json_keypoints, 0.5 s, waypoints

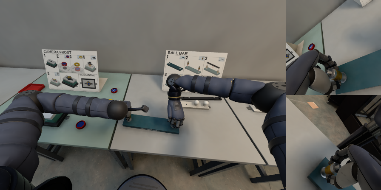R 437 -120 64, 0 0 -100, -97 -24 0, 22, tips 15 27 125, 24 65 126, 6 64 126, -10 40 66, -22 39 60. L 440 140 63, 0 0 -100, -98 -21 0, 22, tips 15 -26 125, 24 -63 126, 6 -63 126, -10 -40 66, -21 -39 60. Camera 130 12 557, 70 10 -71, 14 -99 0
{"right": {"points": [437.1, -120.4, 183.9, 456.9, -115.5, 63.9, 416.3, -125.4, 64.0], "thumb": [14.9, 27.4, 125.0], "index": [24.2, 64.5, 125.8], "middle": [5.9, 63.8, 125.9], "ring": [-10.1, 40.4, 65.8], "little": [-21.7, 38.7, 59.9]}, "left": {"points": [440.1, 139.9, 183.3, 419.4, 135.8, 63.3, 460.6, 144.5, 63.3], "thumb": [14.8, -25.6, 124.6], "index": [24.2, -62.8, 126.0], "middle": [5.9, -62.8, 125.8], "ring": [-10.1, -40.0, 66.2], "little": [-21.1, -38.6, 59.9]}}

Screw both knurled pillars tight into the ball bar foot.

{"right": {"points": [437.0, -119.9, 183.1, 448.0, -117.9, 63.1, 425.1, -122.1, 63.2], "thumb": [17.9, 57.6, 113.1], "index": [21.2, 47.6, 120.7], "middle": [5.1, 50.6, 119.1], "ring": [-10.1, 40.5, 61.0], "little": [-20.5, 40.0, 56.5]}, "left": {"points": [439.5, 139.3, 184.0, 427.7, 137.8, 64.0, 450.7, 141.3, 63.9], "thumb": [17.9, -54.2, 115.0], "index": [21.0, -45.3, 120.4], "middle": [5.9, -49.5, 119.8], "ring": [-10.1, -40.0, 62.2], "little": [-20.1, -39.1, 55.8]}}
